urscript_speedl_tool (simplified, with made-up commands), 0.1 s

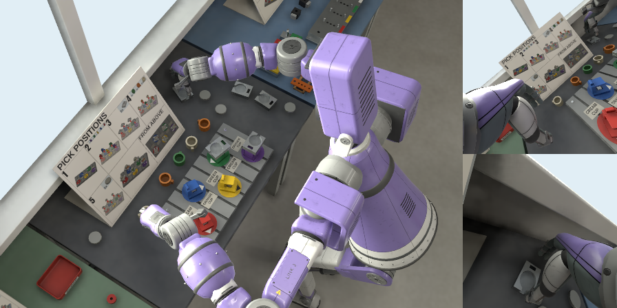R -137 1558 1084, 0 100 0, -55 0 84, 77, tips 15 0 125, 23 93 125, 6 93 125, -10 40 66. L -165 1440 512, -1 100 0, 75 1 -66, 63, tips 15 -8 125, 23 -86 125, 7 -86 125, -10 -40 66. Base. Camera 1623, 2 89 46, 100 -2 0

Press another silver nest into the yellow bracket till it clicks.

right: speedl(in_tool([0.005, -0.008, 0.060, 0.00, 0.00, 0.00]), a=5)
right: rq_move(49)
right: set_thumb([0.000, 0.000, 0.000])
right: set_index([0.000, 0.000, 0.000])
right: set_middle([0.000, 0.000, 0.000])
right: set_ring([0.000, 0.000, 0.000])
left: speedl(in_tool([0.000, 0.000, 0.000, 0.00, 0.00, 0.00]), a=5)
left: rq_move(87)
left: set_thumb([0.000, 0.000, 0.000])
left: set_index([0.000, 0.000, 0.000])
left: set_middle([0.000, 0.000, 0.000])
left: set_ring([0.000, 0.000, 0.000])
set_base([0.000, 0.000, 0.00])
